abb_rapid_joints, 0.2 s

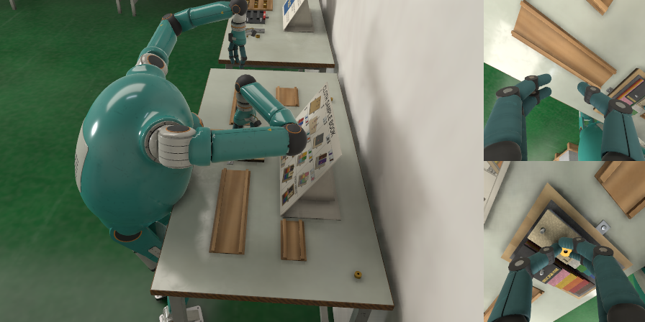R joints 101 34 -68 115 88 -95 -98, 354 21 908, -1 1 -100, -94 -35 0, 1, tips 0 -12 144, 12 0 141, -12 14 146. L joints 80 89 -35 102 -79 109 -46, 450 381 1042, -1 0 -100, 13 -99 0, 40, tips 0 29 145, 12 -28 146, -12 -28 146. Torso joints 430. Base. Camera -58 -1113 1813, 26 72 -64, 94 -33 1
T_ROB_R: MoveAbsJ [101.1,33.7,-67.6,115.1,88.0,-95.1,-98.1], vmax, fine, tool0;
T_ROB_R: g_MoveTo 1.4;
T_ROB_R: Set_thumb [0.0,-11.8,144.1];
T_ROB_R: Set_index [11.5,-0.2,140.6];
T_ROB_R: Set_middle [-11.5,13.6,146.2];
T_ROB_L: MoveAbsJ [79.7,89.2,-35.2,102.2,-78.6,108.8,-45.9], vmax, fine, tool0;
T_ROB_L: g_MoveTo 39.9;
T_ROB_L: Set_thumb [0.0,29.2,145.5];
T_ROB_L: Set_index [11.5,-27.8,146.4];
T_ROB_L: Set_middle [-11.5,-27.8,146.5];
Set_torso [430.4];
Set_base [0.0,0.0,0.0];

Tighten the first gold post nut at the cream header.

T_ROB_R: MoveAbsJ [100.8,33.6,-67.3,115.8,87.8,-95.5,-80.3], vmax, fine, tool0;
T_ROB_R: g_MoveTo 0.0;
T_ROB_R: Set_thumb [0.0,2.6,137.0];
T_ROB_R: Set_index [11.5,0.4,140.5];
T_ROB_R: Set_middle [-11.5,-2.8,139.3];
T_ROB_L: MoveAbsJ [79.6,89.3,-35.1,102.3,-78.5,108.7,-46.0], vmax, fine, tool0;
T_ROB_L: g_MoveTo 39.6;
T_ROB_L: Set_thumb [0.0,28.7,146.0];
T_ROB_L: Set_index [11.5,-27.4,146.3];
T_ROB_L: Set_middle [-11.5,-28.0,146.4];
